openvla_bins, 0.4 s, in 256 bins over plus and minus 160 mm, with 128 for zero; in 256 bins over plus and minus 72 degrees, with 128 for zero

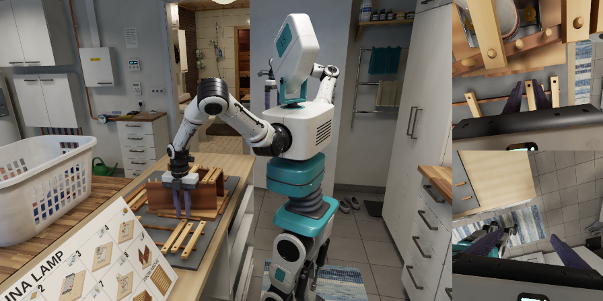R 272 -238 1648, 3 94 33, 60 -28 75, 128. L -164 243 1106, 3 94 33, 97 5 -24, 28. Base. Camera 647, -3 -94 -33

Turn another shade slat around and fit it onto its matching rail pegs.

128 128 128 128 128 128 255 128 132 129 128 128 128 55 128 128 128
